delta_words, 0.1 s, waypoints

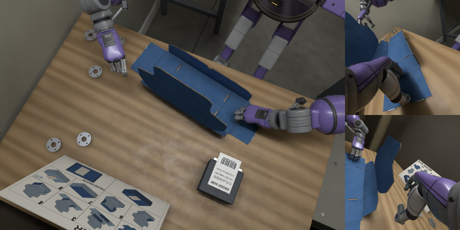R -170 828 416, 10 96 -27, 29 -28 -91, 27, tips 16 18 107, 16 77 108, 6 44 75, -10 40 66. L 279 975 280, -1 100 0, 90 1 -43, 57, tips 14 -11 124, 21 -84 125, 4 -82 125, -12 -83 122. Base. Camera 1792, -1 96 29, 100 1 0

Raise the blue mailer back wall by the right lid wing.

R left 5 down 13 away 1 tipnear 2 ccw 5 tipright 1 close 1t501500500i500499499m500500499r500500500 L right 1 down 12 tipaway 0 open 3t497500501i500499500m499497502r500500500 B500500500
